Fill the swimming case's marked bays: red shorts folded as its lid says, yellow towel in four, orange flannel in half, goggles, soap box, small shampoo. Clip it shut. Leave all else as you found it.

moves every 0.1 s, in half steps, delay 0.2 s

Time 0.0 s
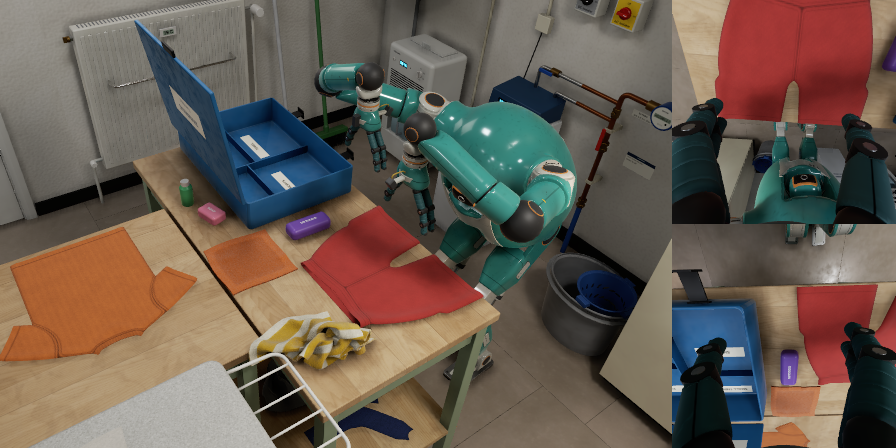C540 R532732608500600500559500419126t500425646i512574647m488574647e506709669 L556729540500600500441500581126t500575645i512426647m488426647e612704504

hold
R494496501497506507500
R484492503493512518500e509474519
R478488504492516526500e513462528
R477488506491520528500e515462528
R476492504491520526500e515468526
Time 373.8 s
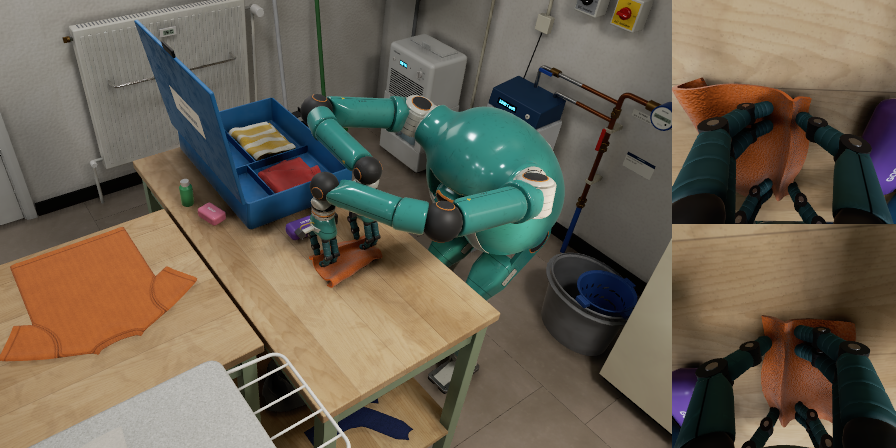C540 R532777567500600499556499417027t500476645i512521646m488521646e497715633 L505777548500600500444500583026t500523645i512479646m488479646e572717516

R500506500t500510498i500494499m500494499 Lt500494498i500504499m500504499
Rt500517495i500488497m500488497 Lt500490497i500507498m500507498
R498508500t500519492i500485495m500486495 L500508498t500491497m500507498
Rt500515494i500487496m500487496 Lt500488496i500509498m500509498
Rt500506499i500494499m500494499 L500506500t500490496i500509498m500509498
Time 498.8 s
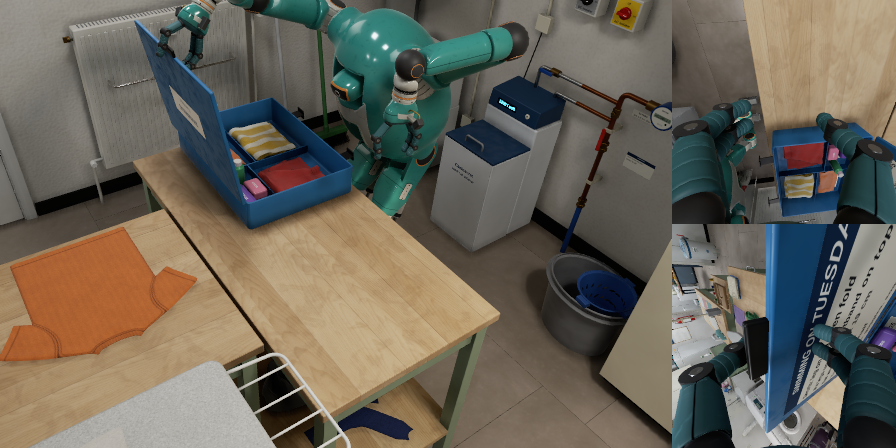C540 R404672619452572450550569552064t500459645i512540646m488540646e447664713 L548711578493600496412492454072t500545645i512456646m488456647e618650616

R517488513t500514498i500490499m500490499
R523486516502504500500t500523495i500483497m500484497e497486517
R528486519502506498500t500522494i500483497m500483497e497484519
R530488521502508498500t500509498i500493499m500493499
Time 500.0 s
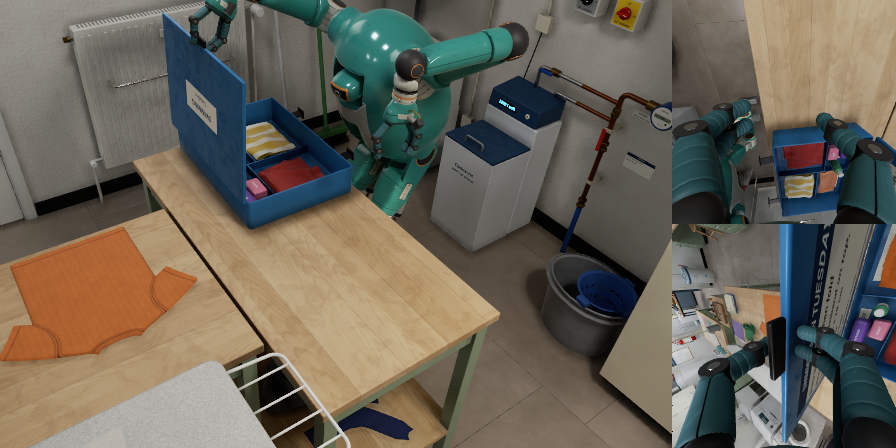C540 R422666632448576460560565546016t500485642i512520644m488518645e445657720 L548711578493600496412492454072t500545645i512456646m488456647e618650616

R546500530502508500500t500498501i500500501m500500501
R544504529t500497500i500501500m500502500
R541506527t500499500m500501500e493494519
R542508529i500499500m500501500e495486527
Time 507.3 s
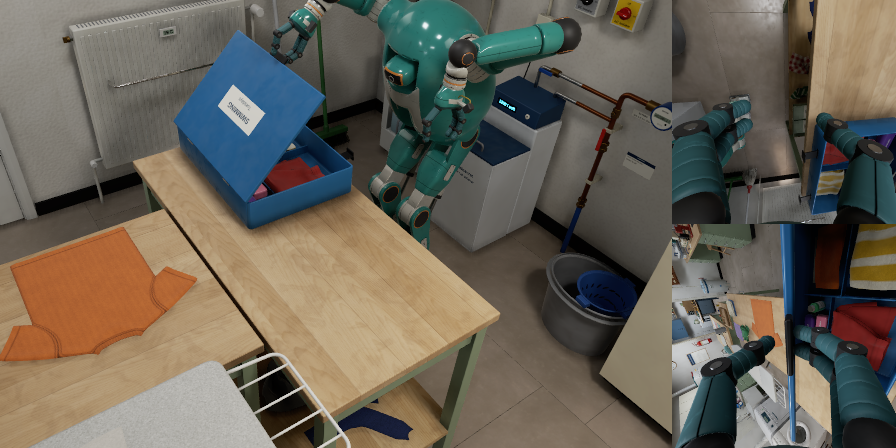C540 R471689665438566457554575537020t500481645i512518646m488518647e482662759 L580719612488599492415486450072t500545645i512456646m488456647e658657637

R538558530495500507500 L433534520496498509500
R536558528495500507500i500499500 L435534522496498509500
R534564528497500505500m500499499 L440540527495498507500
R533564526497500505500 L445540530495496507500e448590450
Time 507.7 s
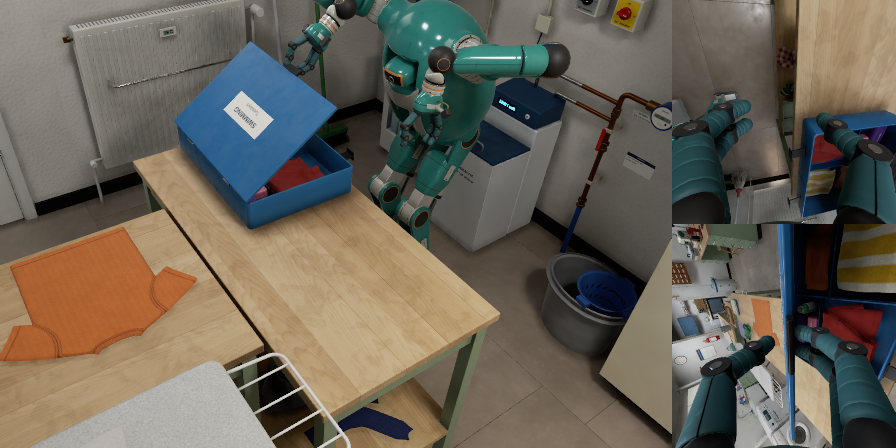C540 R480702672434560455550580534020t500481645i512519646m488518647e479665762 L565726616482598489416479449072t500545645i512456646m488456647e650672624

R535568524497500505500 L450538536496496509500
R533570523497500507500 L455536541494498509500
R530572517497500505500i500499500 L463538545495498507500
R523564512497500505500 L469534544495498507500
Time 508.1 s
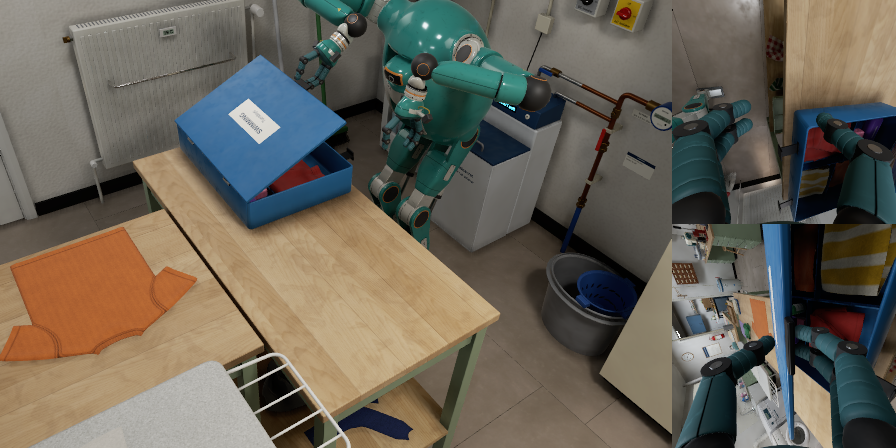C540 R487716677432556453546583532020t500481645i512518647m488518647e478671760 L554734623477596485419473448072t500545645i512456646m488456647e640689615

R518560511497500505500i500498500 L477532543495498507500
R516556509497500505500m500498499 L481530542497498507500
R513550506 L482526538497498507500
R509544504498500502500 L486526535497498505500
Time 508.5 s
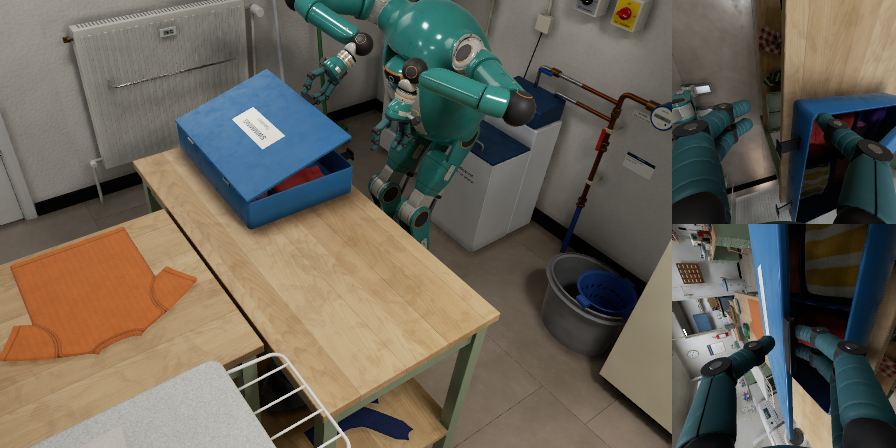C540 R491729679430552452543585530020t500481645i512518647m488518646e478679755 L549741632473594481422467448072t500545645i512456646m488456647e632697613

R507540503m500499500 L489524530
R505536503 L492520526498500502500
R502534502500500502500 L495512517499500504500
R502528502498500502500 L498506511
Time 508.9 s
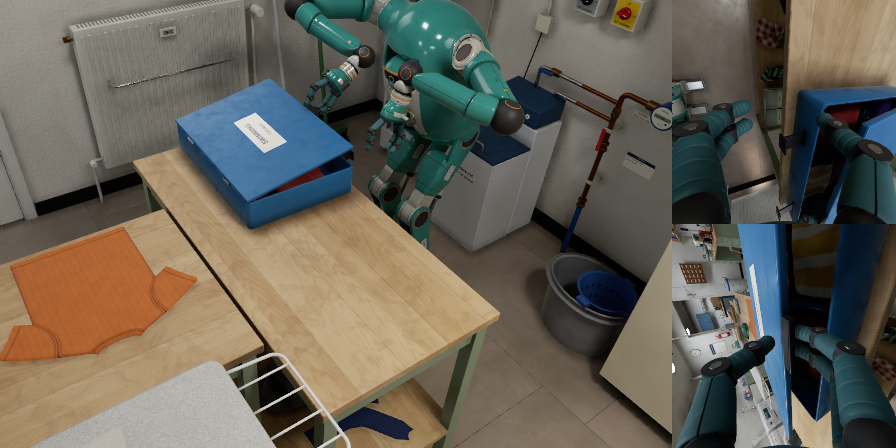C540 R493738680429551452542586529019t500481645i512517647m488518646e478685753 L546746639470593479423464448072t500545645i512456646m488456647e626703612

R502516502m500499500 L499504504
R500506500
hold
R500500500
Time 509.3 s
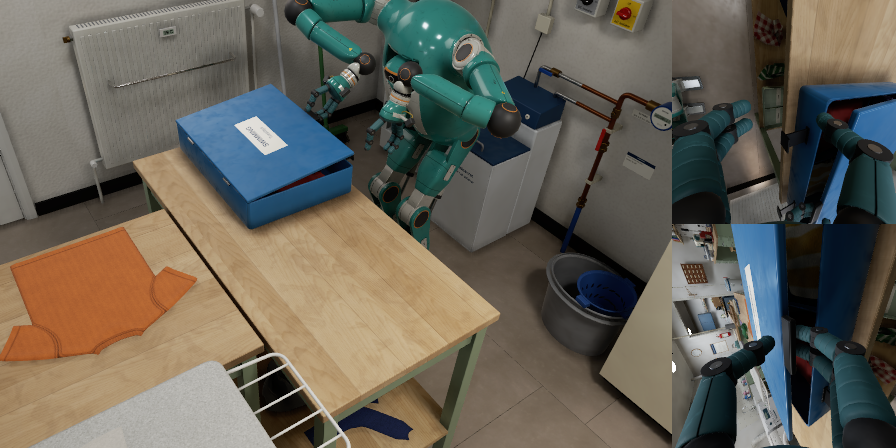C540 R493742680429550451542586528019t500481645i512518647m488518647e478688751 L545747640469593479424462448072t500545645i512456646m488456647e625704612

hold
R500504500
R502508500
R502510500
R500510500i500500499
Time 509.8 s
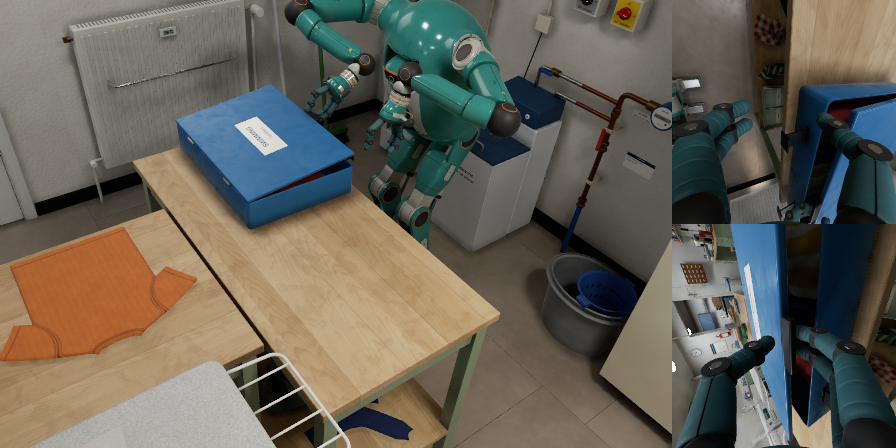C540 R493743680429550451542586528019t500481645i512518647m488518647e478688751 L545747640469593479423463448072t500545645i512456646m488456647e625704612

R500512500
R500512500
R500512500i500499500
R500512500
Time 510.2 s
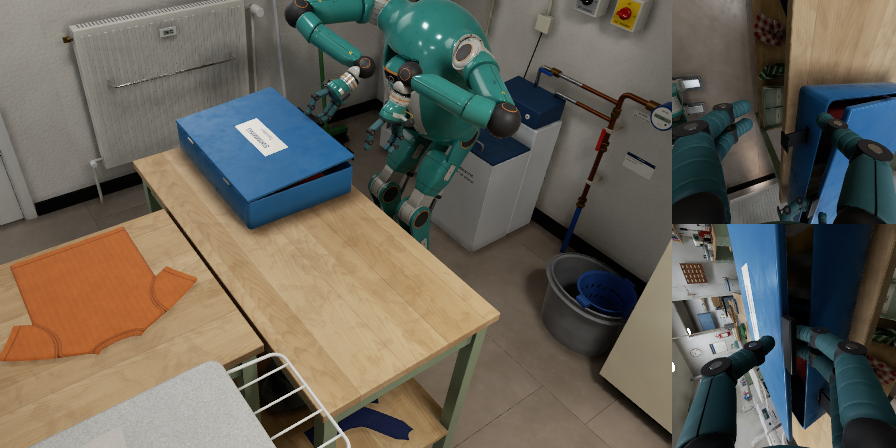C540 R493746680429550451542586528020t500481645i512518646m488518647e478690751 L545747640469593479423463448072t500545645i512456646m488456647e625704612

R500512500
R502512500
R502512500
R500512500
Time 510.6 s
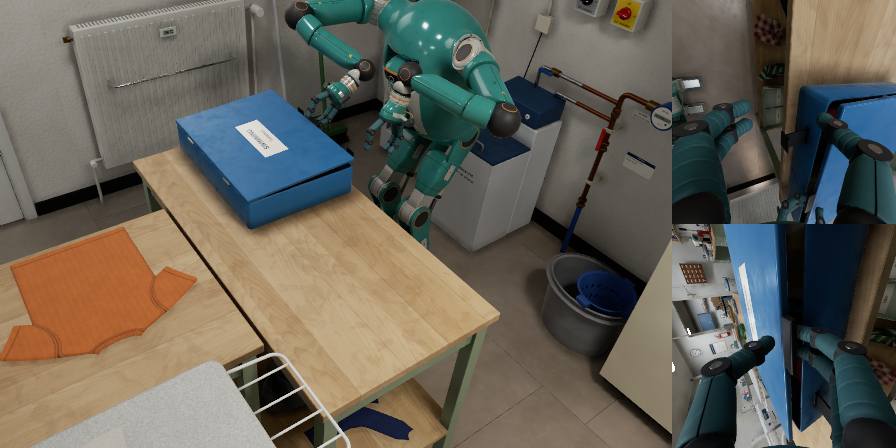C540 R493748680429550451542586528019t500481645i512518647m488518647e479692750 L545747640469593479423463448072t500545645i512456646m488456647e625704612

R500512500
R500510500
R500508500
R500508500
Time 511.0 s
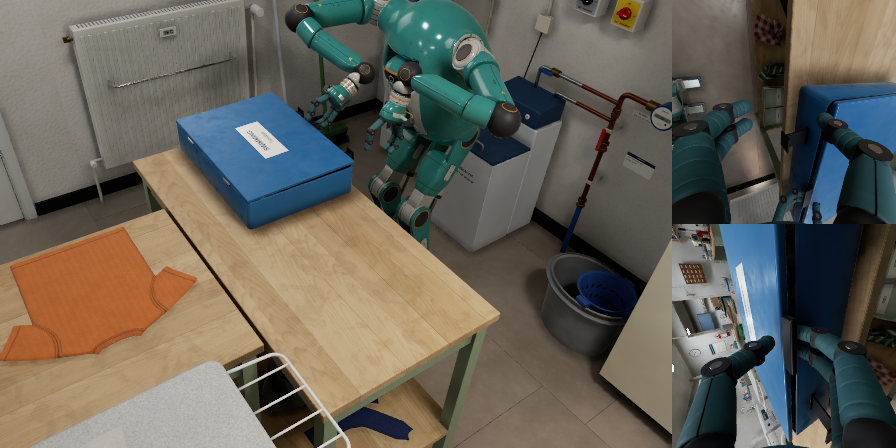C540 R493751680429550451542586528019t500481645i512518647m488518647e479694750 L545747640469593479423463448072t500545645i512456646m488456647e625704612

R500508502
R500508502
R500506500
R500506500
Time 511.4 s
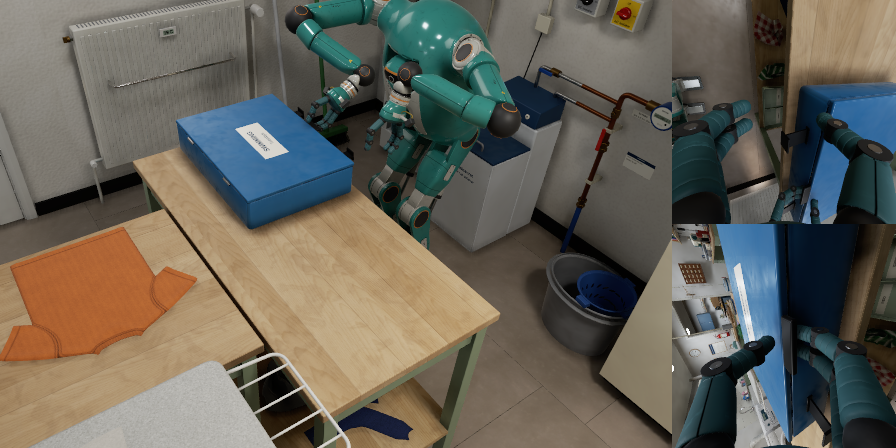C540 R493753681429550451542586528019t500481645i512518647m488518647e479695750 L545747640469593479423463448072t500545645i512456646m488456647e625704612

R500508500
Rm500501500
Rm500501500
Ri500501500
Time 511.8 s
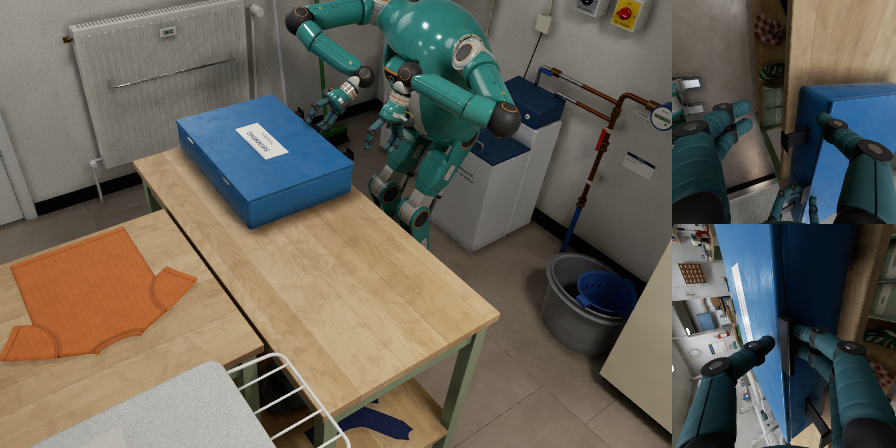C540 R493754681429550451542586528019t500481645i512517646m488517646e479696750 L545747640469593479423463448072t500545645i512456646m488456647e625704612

hold
Rt500498500i500503500m500502500 Lt500502500i500498500m500497500
R503502504i500502500 L494504499496500503500i500497500
R508502509502500500500t500497500i500502500m500502500 L487508496495500507500
R510502512502500498500t500497500i500503500m500503500 L485512497494500509500t500503500i500497500m500497500
R512500512502500498500 L485512497492500512500m500498500
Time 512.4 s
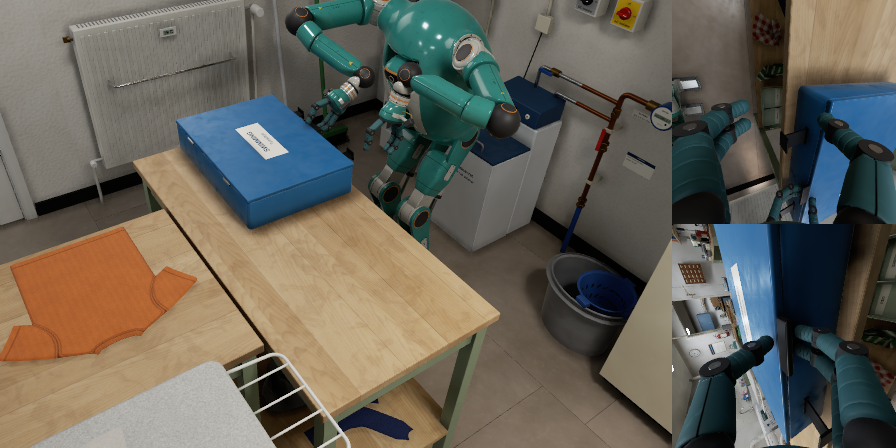C540 R494754681429551451542586529023t500479645i512520647m488520647e479696749 L544748640467592477424460448076t500547645i512454646m488454647e625706612

R512502510502500498500t500496500i500504500m500504500 L485514497492500512500t500504500i500496500m500496500
R512502510502500498500t500498500 L485512497494500511500t500502500i500498500m500498500
R501502514503500495500t500491500i500509500m500509500 L483514497494500509500t500504500i500496500m500496500
R487502521505500493500t500498500i500502500m500503500 L479514498492500512500t500502500i500498500m500498500
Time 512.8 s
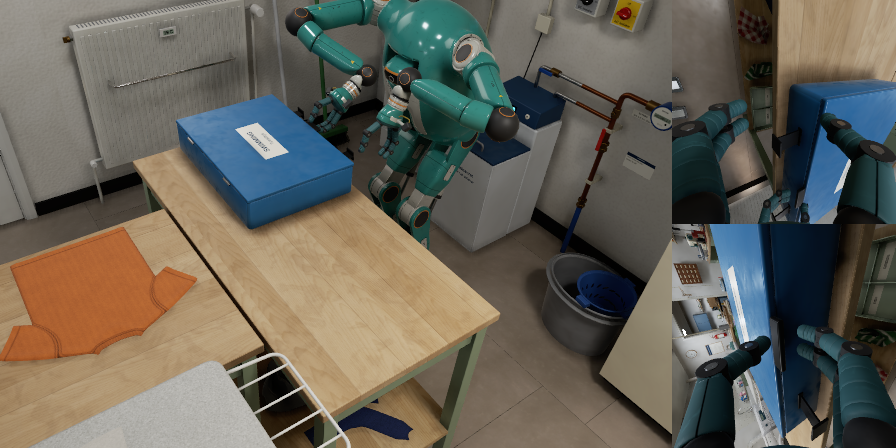C540 R497754684430553452543585530031t500475645i512524647m488523647e479697750 L541751639460587473428451451083t500550645i512451646m488451647e625709612

R478504522505500493500t500491500i500509500m500509500 L477516498492500512500t500505500i500495500m500495500
R477506520505500493500t500498500i500502500m500502500 L477518498492500512500t500501500i500498500m500499500
R477508520505500493500t500490500i500510500m500510500 L479520496492500512500t500505500i500495500m500495500
R478508522505500493500t500498500i500502500m500502500 L479518496492500512500t500501500i500499500m500499500
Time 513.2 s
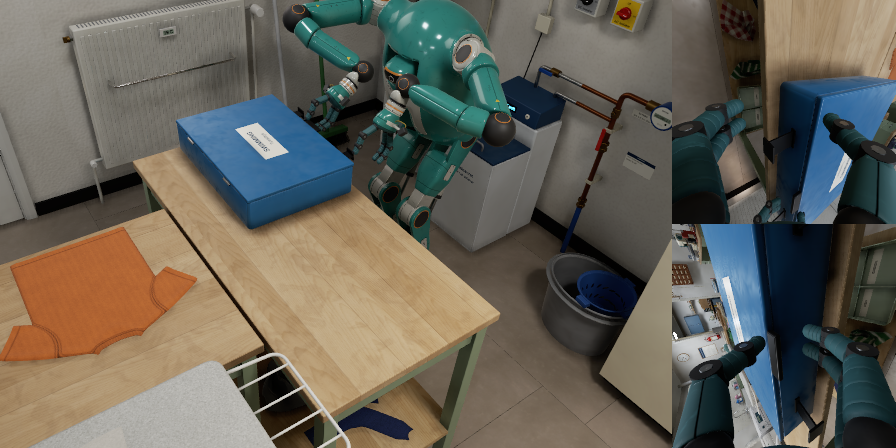C540 R492756689433558454548581533046t500468646i512531647m488531647e476695756 L535754638452581467433442454090t500554645i512447647m488447647e623714613

R478508522505500493500t500491500i500510500m500509500e488486533 L477516498492500512500t500505500i500495500m500495500
R480506522505500493500t500498500i500502500m500502500 L478516500492500512500t500502500i500498500m500498500
R478506522t500490500i500510500m500510500 L478512502492500512500t500505500i500495500m500495500
R478506524502500498500t500498500i500502500m500502500 L478508504492500512500t500502500i500499500m500498500
